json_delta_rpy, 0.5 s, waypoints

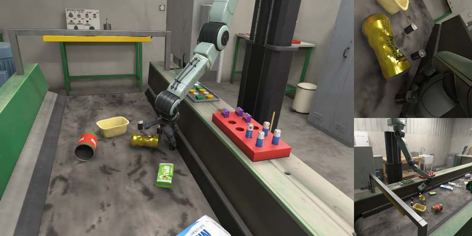R 384 131 46, -34 0 -94, -1 -100 0, 14, tips 20 33 149, 20 80 150, 8 52 89, -13 48 79. Base. Camera 681 1051 590, -30 -86 -41, -95 30 5

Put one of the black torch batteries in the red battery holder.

{"arm": {"position": {"x": 0.0, "y": -0.1, "z": 0.3}, "grip": 0.00, "thumb": {"thumb_x": 1.1, "thumb_y": 11.9, "thumb_z": -2.7}, "index": {"index_x": 2.5, "index_y": -13.6, "index_z": -3.5}, "middle": {"middle_x": 0.0, "middle_y": 0.0, "middle_z": -3.0}, "ring": {"ring_x": 0.0, "ring_y": 1.0, "ring_z": -3.0}}}
